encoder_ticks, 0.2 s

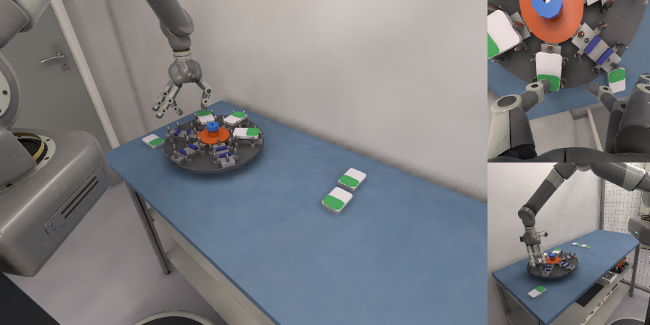R joints 4 56 4 78 -19 54 -136, 713 -10 130, 0 0 -100, -56 83 0, 69, tips 0 -47 175, 30 123 159, 0 45 178, -30 124 157. Torso joints 940. Base. Camera -147 -376 556, 78 16 -61, 17 -98 -5
2091,2684,2099,2936,1830,2664,496,69,0,-47,175,30,123,159,0,45,178,-30,124,157,940,0,0,2048

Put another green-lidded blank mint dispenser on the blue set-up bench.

2112,2703,2088,2894,1827,2690,495,70,0,-48,175,30,125,157,0,45,178,-30,125,157,940,0,0,2048
